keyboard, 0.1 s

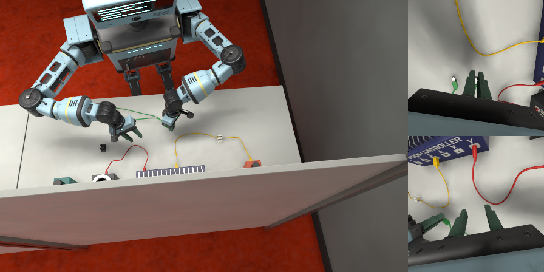R -288 1233 522, 41 90 -14, -89 36 -29, 40. L -126 1276 593, -9 98 -18, -43 -20 -88, 7. Base. Camera 1341, 2 92 40, 100 -3 0

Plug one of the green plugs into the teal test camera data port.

R> d21 r1 w9 i1 l4 x4 L> d6 r2 s6 k3 e6 j2 x7
